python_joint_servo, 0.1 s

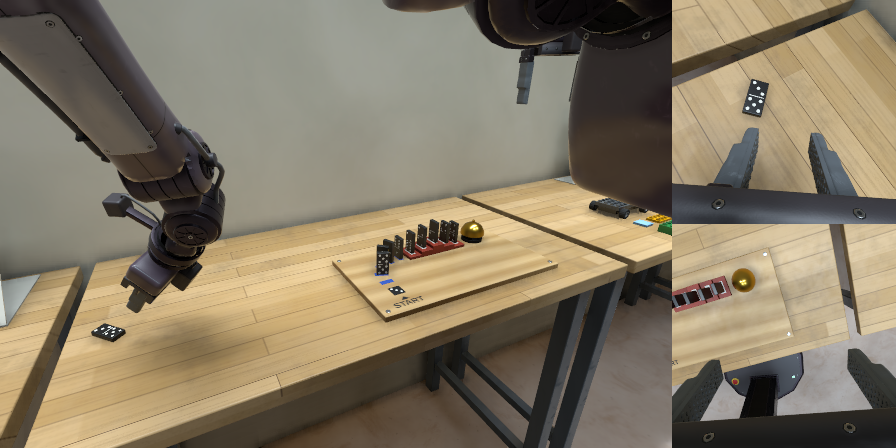R joints 133 34 -117 100 -83 33 149, 481 -173 337, 0 0 -100, 0 -100 0, 110. L joints 38 101 -80 112 -20 -41 -26, 383 587 78, 44 52 -74, 87 -46 19, 44. Torso joints 758. Base. Camera -148 397 379, 91 -20 -38, -22 -98 -2
right.servo_j([2.315, 0.595, -2.050, 1.741, -1.453, 0.584, 2.602])
right.gripper.move(0.110)
left.servo_j([0.662, 1.771, -1.402, 1.955, -0.353, -0.713, -0.460])
left.gripper.move(0.044)
torso.move(0.758)
base.move(0.000, 0.000, 0.000)

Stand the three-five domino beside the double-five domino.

right.servo_j([2.315, 0.595, -2.050, 1.740, -1.454, 0.584, 2.602])
left.servo_j([0.631, 1.728, -1.386, 1.837, -0.340, -0.692, -0.623])
base.move(0.000, 0.000, -0.001)
